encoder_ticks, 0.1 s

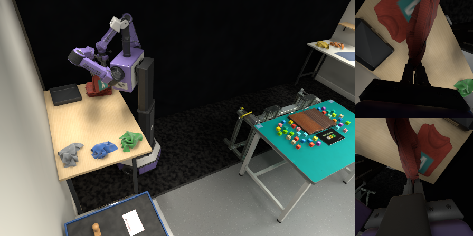R joints 157 28 43 134 -27 -66 8, 333 -109 1089, 1 1 -100, 97 -26 0, 7. L joints 134 25 63 120 101 80 -44, 364 38 1090, 0 0 -100, -99 17 0, 10. Torso joints 811. Base. Camera -675 1688 2219, 11 -75 -65, -97 -22 8
3838,2371,2532,3571,1743,1303,2142,7,3573,2329,2760,3412,3194,2957,1550,10,811,0,0,2048

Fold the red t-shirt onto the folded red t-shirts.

3837,2386,2525,3573,1734,1295,2124,5,3571,2317,2765,3408,3198,2955,1576,5,811,0,0,2048
